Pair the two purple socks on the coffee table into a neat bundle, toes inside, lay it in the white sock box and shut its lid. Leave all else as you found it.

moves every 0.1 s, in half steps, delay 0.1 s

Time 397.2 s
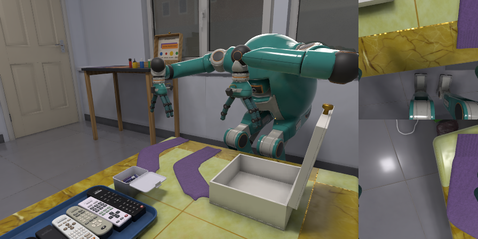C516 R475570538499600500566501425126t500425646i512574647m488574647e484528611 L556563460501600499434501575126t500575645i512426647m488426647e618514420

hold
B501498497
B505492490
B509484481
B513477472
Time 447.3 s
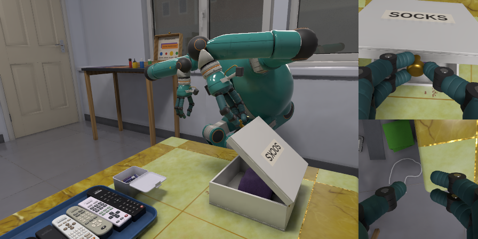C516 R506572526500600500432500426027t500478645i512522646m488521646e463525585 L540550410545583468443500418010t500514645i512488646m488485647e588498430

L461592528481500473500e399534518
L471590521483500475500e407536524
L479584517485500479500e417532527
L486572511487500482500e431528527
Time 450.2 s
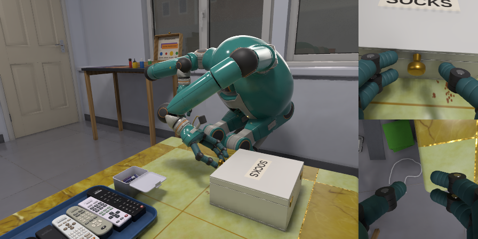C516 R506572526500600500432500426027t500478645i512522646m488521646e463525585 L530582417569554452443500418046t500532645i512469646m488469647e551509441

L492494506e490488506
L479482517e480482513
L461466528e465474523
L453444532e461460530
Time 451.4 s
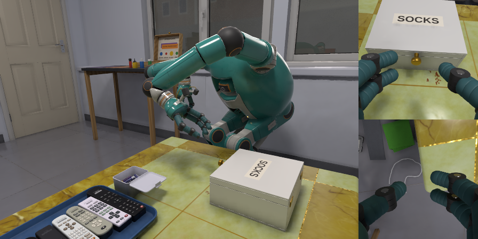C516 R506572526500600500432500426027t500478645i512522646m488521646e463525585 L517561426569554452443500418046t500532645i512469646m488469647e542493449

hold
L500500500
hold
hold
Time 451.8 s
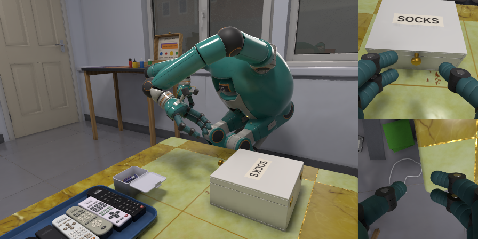C516 R506572526500600500432500426027t500478645i512522646m488521646e463525585 L517561426569554452443500418046t500532645i512469646m488469647e542493449

hold
hold
hold
hold
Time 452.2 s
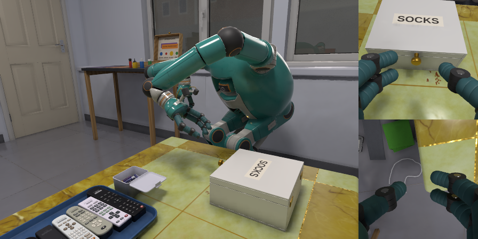C516 R506572526500600500432500426027t500478645i512522646m488521646e463525585 L517561426569554452443500418046t500532645i512469646m488469647e542493449

done
